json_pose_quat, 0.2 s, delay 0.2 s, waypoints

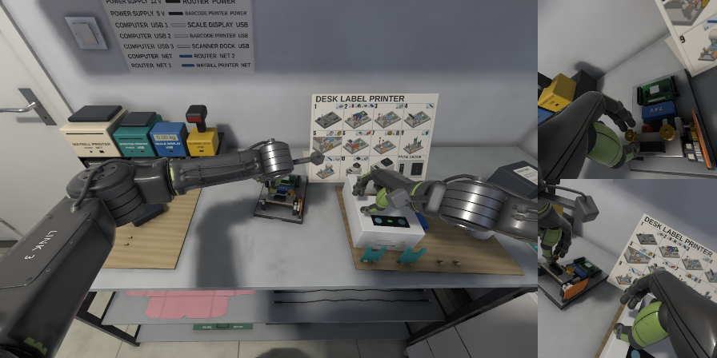R 462 -231 971, 23 26 -94, 96 8 26, 29, tips 15 25 125, 23 69 125, 6 69 125, -10 40 66, -22 39 59. L 564 -9 910, 2 0 -100, -98 -21 -2, 21, tips 14 -29 124, 24 -65 125, 6 -66 125, -10 -42 60, -22 -41 55. Base. Head 0 43. Camera 105 -2 1383, 72 0 -69, 0 -100 0
{"right": {"position": [0.462, -0.231, 0.971], "rotation": [0.002, -0.657, -0.733, -0.176], "gripper": 0.029, "thumb": [0.015, 0.025, 0.125], "index": [0.023, 0.069, 0.125], "middle": [0.006, 0.069, 0.125], "ring": [-0.010, 0.040, 0.066], "little": [-0.022, 0.039, 0.059]}, "left": {"position": [0.564, -0.009, 0.910], "rotation": [0.006, -0.777, 0.629, -0.010], "gripper": 0.021, "thumb": [0.014, -0.029, 0.124], "index": [0.024, -0.065, 0.125], "middle": [0.006, -0.066, 0.125], "ring": [-0.010, -0.042, 0.060], "little": [-0.022, -0.041, 0.055]}, "base": [0.000, 0.000, 0.000], "head": [0.000, 0.758]}

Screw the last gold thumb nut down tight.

{"right": {"position": [0.462, -0.230, 0.971], "rotation": [0.003, -0.653, -0.736, -0.176], "middle": [0.005, 0.068, 0.125], "ring": [-0.010, 0.040, 0.065], "little": [-0.021, 0.039, 0.060]}, "left": {"position": [0.564, -0.011, 0.910], "rotation": [0.013, -0.966, 0.257, -0.002], "gripper": 0.022, "thumb": [0.016, -0.028, 0.125], "index": [0.024, -0.064, 0.125], "ring": [-0.010, -0.040, 0.064], "little": [-0.021, -0.040, 0.058]}, "base": [0.000, -0.001, 0.000]}
